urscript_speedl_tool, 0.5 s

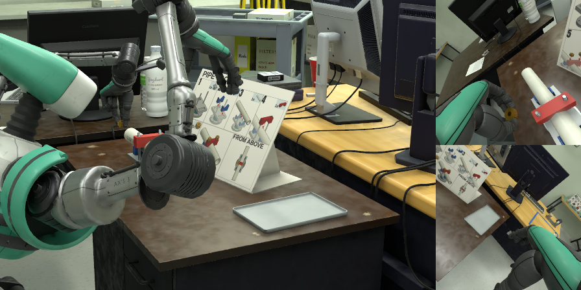R -28 314 1403, 0 100 0, 77 0 64, 96, tips 15 -12 123, 21 106 124, 4 106 125, -13 107 122, -28 104 102. L -262 523 1950, 1 100 1, 47 1 -88, 17, tips 15 -31 124, 24 -63 125, 6 -64 125, -11 -43 56, -22 -42 51. Base. Camera 700, 0 29 96, 100 0 0

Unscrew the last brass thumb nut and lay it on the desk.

speedl(in_tool([0.000, 0.000, 0.000, 0.00, 0.00, 0.00]), a=5) # right
rq_move(0) # right
set_thumb([0.000, 0.000, 0.000]) # right
set_index([0.000, 0.000, 0.000]) # right
set_middle([0.000, 0.000, 0.000]) # right
set_ring([0.000, 0.000, 0.000]) # right
set_little([0.000, 0.000, 0.000]) # right
speedl(in_tool([-0.054, -0.005, 0.217, 0.00, -0.01, 0.39]), a=5) # left
rq_move(248) # left
set_thumb([0.000, 0.000, 0.000]) # left
set_index([0.000, 0.000, 0.000]) # left
set_middle([0.000, 0.000, 0.000]) # left
set_ring([0.000, 0.000, 0.000]) # left
set_little([0.000, 0.000, 0.000]) # left
set_base([0.000, 0.000, 0.000])
